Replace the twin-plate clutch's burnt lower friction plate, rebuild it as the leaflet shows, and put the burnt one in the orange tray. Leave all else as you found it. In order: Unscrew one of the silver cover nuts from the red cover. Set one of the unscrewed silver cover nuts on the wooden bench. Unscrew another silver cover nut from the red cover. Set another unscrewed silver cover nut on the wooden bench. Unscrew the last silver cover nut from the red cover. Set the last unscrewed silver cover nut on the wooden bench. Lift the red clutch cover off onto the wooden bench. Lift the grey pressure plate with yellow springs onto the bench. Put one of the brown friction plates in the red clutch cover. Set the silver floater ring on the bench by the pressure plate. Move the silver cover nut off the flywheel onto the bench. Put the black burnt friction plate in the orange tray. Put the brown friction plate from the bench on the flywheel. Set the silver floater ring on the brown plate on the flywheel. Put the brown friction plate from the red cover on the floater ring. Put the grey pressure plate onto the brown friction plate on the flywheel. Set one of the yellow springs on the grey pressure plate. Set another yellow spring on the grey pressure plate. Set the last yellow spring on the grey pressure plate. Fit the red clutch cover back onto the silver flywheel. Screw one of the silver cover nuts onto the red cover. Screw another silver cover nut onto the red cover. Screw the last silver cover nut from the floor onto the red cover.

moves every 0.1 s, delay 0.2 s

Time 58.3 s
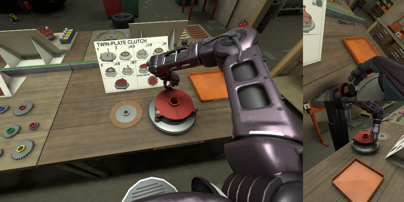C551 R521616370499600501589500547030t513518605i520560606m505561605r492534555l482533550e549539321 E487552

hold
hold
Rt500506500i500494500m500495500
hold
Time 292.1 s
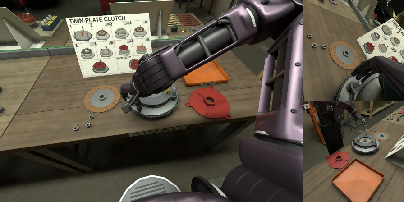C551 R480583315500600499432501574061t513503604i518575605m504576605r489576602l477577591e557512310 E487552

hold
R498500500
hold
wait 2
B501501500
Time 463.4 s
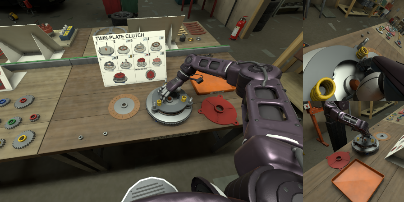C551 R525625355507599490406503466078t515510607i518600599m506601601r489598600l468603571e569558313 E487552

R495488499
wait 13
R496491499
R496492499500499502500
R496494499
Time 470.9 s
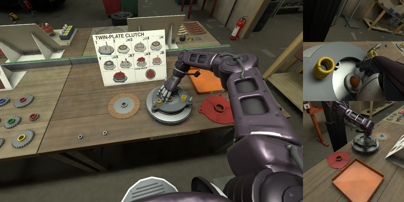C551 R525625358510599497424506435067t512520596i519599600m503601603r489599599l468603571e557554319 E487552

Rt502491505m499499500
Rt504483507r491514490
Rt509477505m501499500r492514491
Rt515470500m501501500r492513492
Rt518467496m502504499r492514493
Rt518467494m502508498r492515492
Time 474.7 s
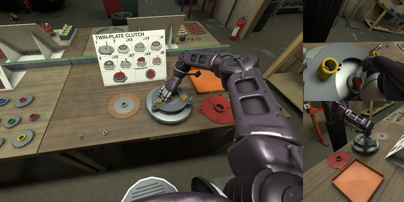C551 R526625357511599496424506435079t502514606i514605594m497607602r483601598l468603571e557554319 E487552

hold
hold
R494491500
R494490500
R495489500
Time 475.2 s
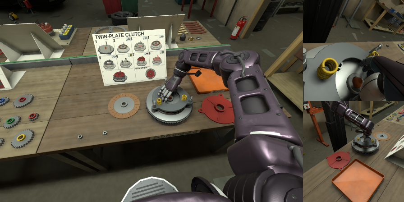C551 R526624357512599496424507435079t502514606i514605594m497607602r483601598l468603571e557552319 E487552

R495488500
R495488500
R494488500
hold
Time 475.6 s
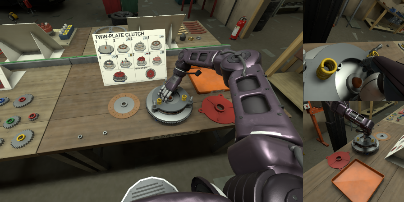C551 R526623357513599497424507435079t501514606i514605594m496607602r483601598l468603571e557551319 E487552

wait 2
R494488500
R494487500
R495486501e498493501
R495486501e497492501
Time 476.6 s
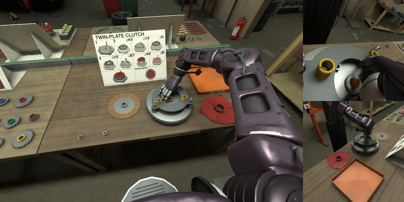C551 R526622357513599496424507435079t502514606i514606594m496606602r484601598l468603571e557550319 E487552

hold
hold
hold
hold
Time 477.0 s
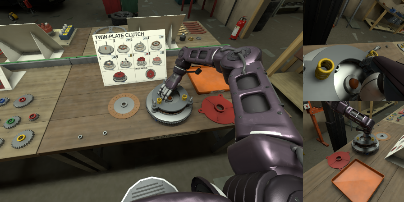C551 R526621357513599496425507435079t502514606i514606594m496606602r485601598l468603571e556549319 E487552

R494491501
R495492501
R495493500
R495494500
R495494500
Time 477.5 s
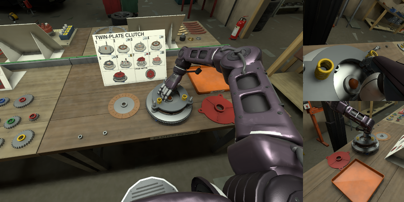C551 R526621357513599497424508435079t502515606i514606594m496606602r485601598l468603571e556549319 E487552

R495494500
R495494500
R495495500
R495495499
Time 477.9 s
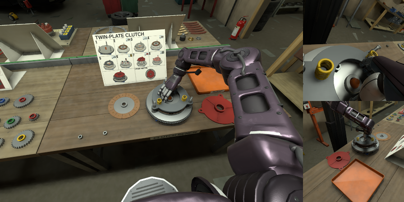C551 R526622357513599497424508435079t502514606i514606594m495606602r484602598l468603571e556550319 E487552

R495496499t483465484i513514488m514518488r503517488
R496496498501502502500t481467483i515514488r505517487
R496495497501504501500m514518488r506517487
R497494495501504501500t483467484i515514487m515516487r502516487
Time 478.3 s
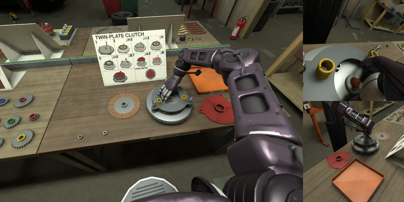C551 R526623357512599496424507435079t501515606i514606593m496607602r485602598l468603571e556551319 E487552

R497493494500503502500t484469485i515513487r496516487
R496494493500503502500t485469486i515513487m509517487r489515487
R496494493501503501500
R496494492501503501500
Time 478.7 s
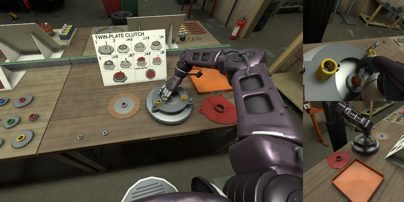C551 R527624356512599496419507442078t495517604i520606594m509609601r493606596l468603571e559550318 E487552

R496494492501502501500
R495493492501501501500
Re504502499
R494493494
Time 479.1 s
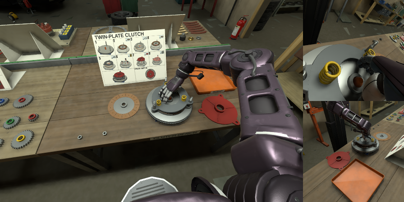C551 R527624355511599495415506447076t488518602i521605594m510609602r489607595l468603571e562550316 E487552

hold
hold
R494494494500498501500
R495496495500498502500
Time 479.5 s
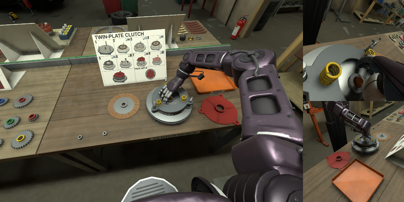C551 R527624355511599494415506448076t487518602i521605594m510609603r489607595l468603571e563550316 E487552

R495497495500499503500
R496498495500499503500
R496499495499498503500
R496500496499498503500t489467487i498514489m487517486r494515486
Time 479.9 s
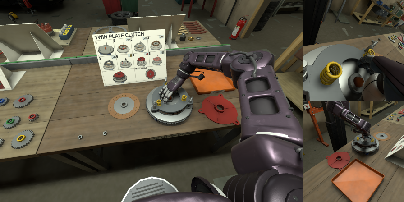C551 R527624355508599493414504448076t487518602i521605594m510609603r488607595l468603571e563551316 E487552

R496500496499498503500t487469487i497515487m485517486r493515486
R496500497499499503500t486470486i496515487m485517486r492515486
R495500499i500515487m485516486r495515486
Rt493466489i506515487m491516486r500515486
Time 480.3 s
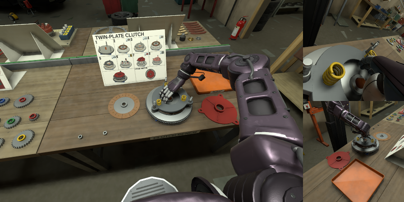C551 R528625355506599491415500447075t482520600i516605593m502609603r483607594l468603571e562553317 E487552

Rt498461492i513514488m499517486r505516486
hold
hold
Rt520480505i501493506m506501499r504487506
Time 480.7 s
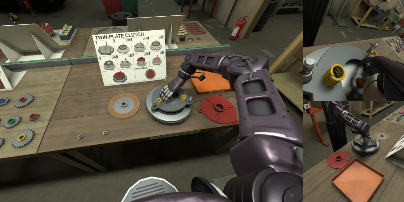C551 R528625356504600492415499447074t483522599i517606592m497611602r485608594l468603571e562554317 E487552

Rt527494505i501493506m507497502r503486507
Rt530486504i500493506m507499500r502488506
R501502498t527489501i500493505m504507495r501494502
Rt522486499i499493505m504509494
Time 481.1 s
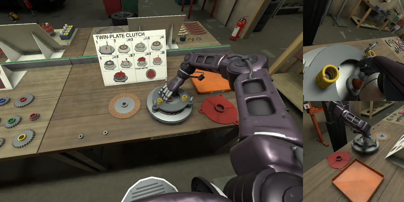C551 R527624356504600492415499447073t504516604i519599598m503603607r489595601l468603571e563554318 E487552

Rt517486498i499492504m506510494r500499500
Rt516486497i499488504m508509494
Rt512486497i500492502m509508494
Rt507487497i500498500m510508494
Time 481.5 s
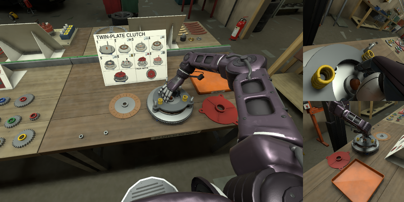C551 R527624356504600492415499447068t515515604i518590604m507602607r490593601l468603571e563554318 E487552

Rt503489498i500504499m510508494
hold
hold
hold
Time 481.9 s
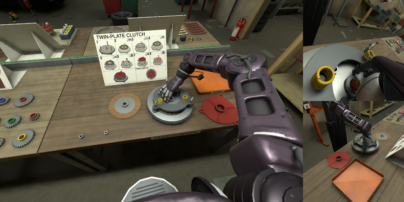C551 R527624356505600492416500446063t515516601i518584606m516600607r489593601l468603571e563554318 E487552

R504502498499503501500
R503502498500505501500
R502501497500506501500
R501500497500507501500
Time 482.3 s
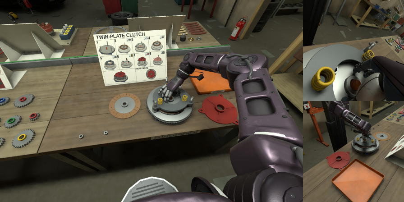C551 R526624356505600492414500449064t514516601i518587605m518600606r489593601l468603571e564553317 E487552

R500500498499507501500e509505495
R499499498499508501500e509506496
R497499498500508501500t498491499i500499500m501509495
R496500498500507501500t497495498m502506497
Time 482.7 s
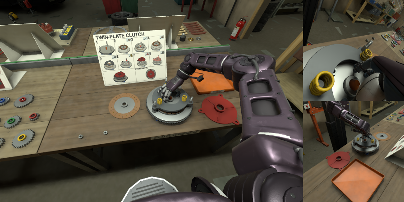C551 R525624356505600493411501455066t514514601i518586605m520599606r489593601l468603571e565553316 E487552

R496500498500507501500t496500498m501504498
R495499498500507500500t497504497m500503498
Rt498506497m500501499
Rt502503498m500501499r501496501
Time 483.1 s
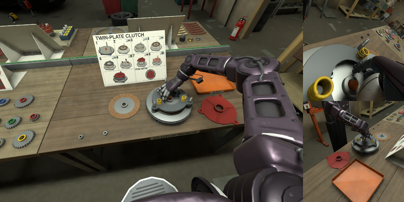C551 R524625356504600493407501464065t512512599i518583606m520597607r490593601l468603571e567554315 E487552

Rt507501499m500500499r501494501
R497499499t508499500m500499500r501493502
Rm500499500r501495501
Rt498496503i500508497m488504498r499503499
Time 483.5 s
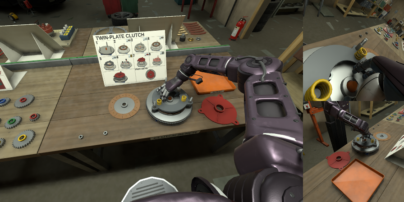C551 R524624356504600492406501466060t515516596i518583606m519594607r491587602l468603571e568553315 E487552

Rm489509495
Rt496496503i500507498m489509495
Rt498495503i500504499m488508494
Rt499495503i500502500m488505494
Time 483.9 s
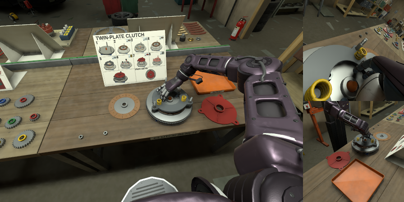C551 R524624356504600492406501466066t515513599i518587604m510595605r490588602l468603571e568554315 E487552

Rt499495503i500502500m489502496
Rt499494503m490501498
Rt499494502m495500503
Rt499495501m500494505
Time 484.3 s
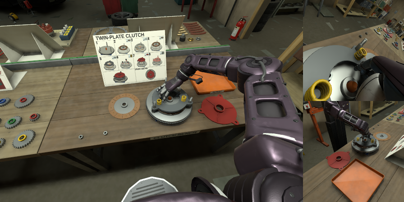C551 R524624356503600492406501466072t513507603i518591604m500593601r490589602l468603571e568554315 E487552

Rm505493505
Rt500501499m509493505
Rt499501499m505501501r500503500
Rm501505498r499505499
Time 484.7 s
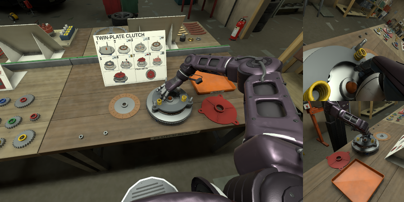C551 R523624356503600492406501466072t513504605i518590604m503586608r490587602l468603571e568554315 E487552

Ri500504498m498509496r499509498
Rt499501500r499511497
Rr500513495
Rm499505499r500515493
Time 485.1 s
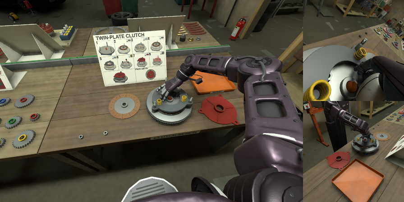C551 R524624356504600492406501467073t512506604i518590604m504592605r490589603l468603571e568554315 E487552

Rm498506498r500515492
Rm498506498
Rm498506498r498515492
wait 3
R496501498
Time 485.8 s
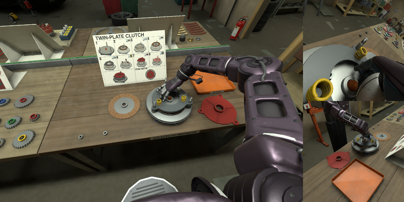C551 R524624356504600493406502467071t511510604i518591604m503596604r491593601l468603571e568553315 E487552

R496502498
R497503498t501496500m501499500r499499502
R497504498500500501500t502496500m502498500r499498503
R497505498t503496500m503498500r498497503
R499505499500499501500t503497500r497500501
Rm501505499r497503499
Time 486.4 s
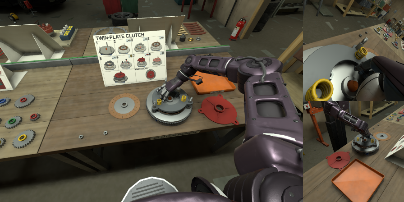C551 R524625356503600493406500467071t512508604i518591604m504592605r490589604l468603571e569554315 E487552

Rm500509498r498507496
hold
hold
hold
R499505497499500500500t502488501i501509496m500509498r499509497
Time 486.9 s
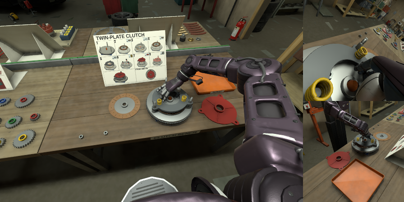C551 R524625356502600493406500467070t513510604i518591603m504594605r489590602l468603571e569554315 E487552

Rt506479498m500512496r498513495
Rt511476496m500515495r498515494
Rt516466489i501507496m500518492r498518491
Rt516465489i501510494m500519491
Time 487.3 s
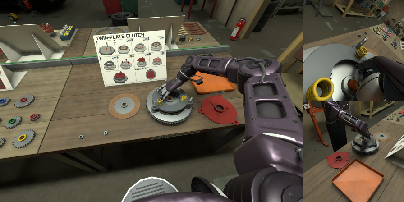C551 R524625356502600493406500467075t512508606i518596601m504595605r489590602l468603571e569555315 E487552

Rt512465488i501508495m499518491r497518491
Rt510466487m497518491r496518491
Rt513467487i500508495m496517491r495518491
Rt513469488m495517491r494518491
R498504497
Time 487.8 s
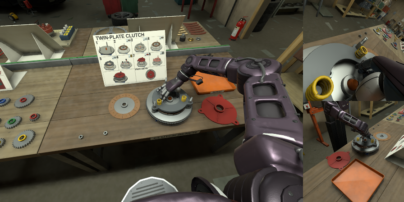C551 R524625356502600493406499467079t515505607i519596601m505596605r489591602l468603571e568555315 E487552

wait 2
R498503498
R499502498
R499500498
R499499498
R499498498
R499497498
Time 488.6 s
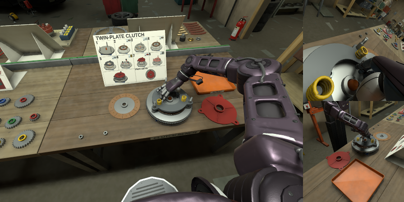C551 R524625356502600493406500466078t515505607i518596601m504595605r488590602l468603571e569555315 E487552

R499496498
R499495498
R499494498
R499493499
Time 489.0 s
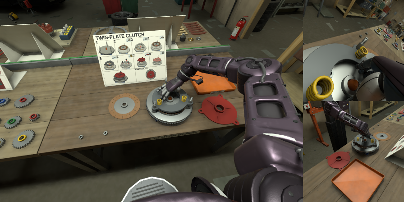C551 R524625355503600492406500466078t516505607i518596601m503596605r488590602l468603571e569554314 E487552

R499492499
R499491499
hold
hold
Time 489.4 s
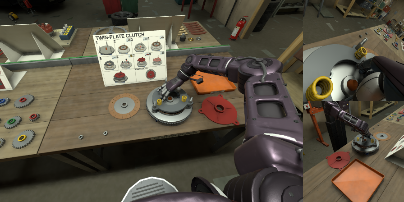C551 R524624355503600492406500466078t518506607i518596601m502596605r488591602l468603571e569554314 E487552

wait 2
Rt496472491i503507496m503506498r500509497
Rt495473491m504509497r501511496
R499493498t496474491i504507496m505512496r501513495
R500495498t501474491m504514495r499516493
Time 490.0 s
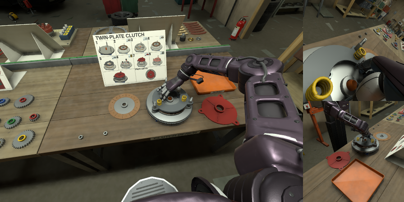C551 R524624356502600492406500467078t518506607i518596601m504596605r489591602l468603571e569554314 E487552

R500496499t502472491i502507495m502516493r497518491
R501497499t501471491i499501499m499519491r497508496
R502496498
R503499498
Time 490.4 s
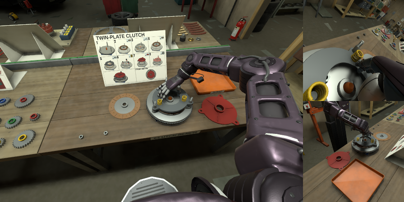C551 R524621356501600492406499467081t517501605i521601599m507599604r488608594l468603571e570553314 E487552

Rt500477492i499501500m498488505r501489505
Rt502477491
Rt502477491r501491504
hold
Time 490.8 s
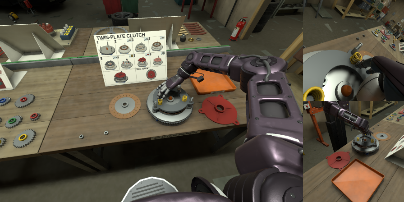C551 R524621356501600492406499467081t516498605i520599600m505607601r487601598l468603571e571553314 E487552

Rt508477491
Rt515477490
Rt519479490
Rt518479489
Rt494493497
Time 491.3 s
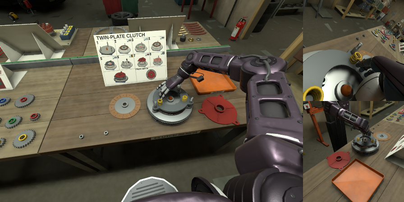C551 R524621356501600492406499466081t520495605i519600599m504600603r488595601l468603571e571553314 E487552

Rt483497500r501501500
Rt482497500m499500500
Rt489499499
hold
